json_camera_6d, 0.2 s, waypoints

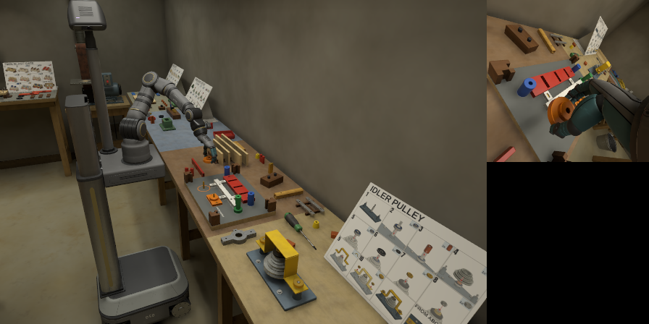R -158 -16 1528, -3 90 43, 64 34 -68, 50, tips 12 7 105, 18 69 105, 3 70 105. Base. Camera 765, 2 -91 -42
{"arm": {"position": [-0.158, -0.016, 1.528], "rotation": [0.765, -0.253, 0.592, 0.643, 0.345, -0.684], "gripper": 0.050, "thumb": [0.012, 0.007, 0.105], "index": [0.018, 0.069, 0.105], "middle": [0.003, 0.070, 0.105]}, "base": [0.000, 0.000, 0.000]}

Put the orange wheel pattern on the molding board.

{"arm": {"position": [-0.168, 0.013, 1.479], "rotation": [0.861, -0.195, 0.470, 0.508, 0.382, -0.772], "gripper": 0.036, "thumb": [0.013, 0.016, 0.105], "index": [0.018, 0.064, 0.105], "middle": [0.003, 0.067, 0.105]}, "base": [0.000, 0.000, -0.001]}
